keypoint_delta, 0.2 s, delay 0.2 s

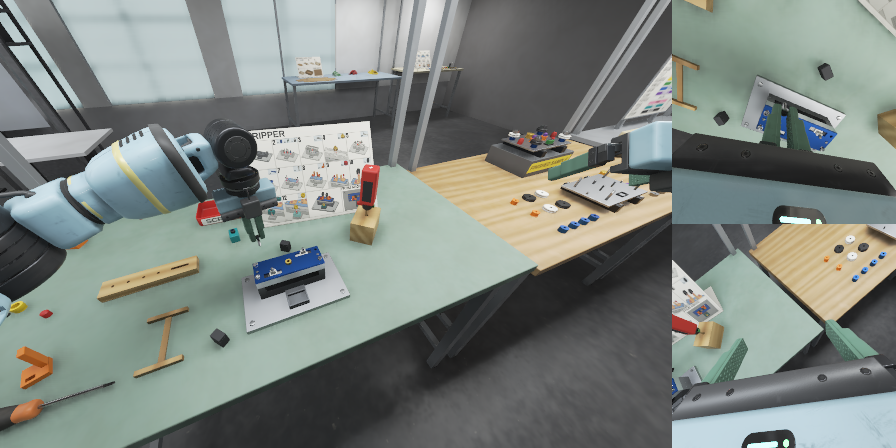R 423 173 327, 10 70 71, 99 0 -15, 110. L -183 350 378, -1 100 -2, 84 2 54, 10. Base. Head 0 40. Camera 489, 0 64 76, 100 0 0

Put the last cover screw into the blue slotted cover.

R500501500 L595483506492499493505499508 B500500500 E501500
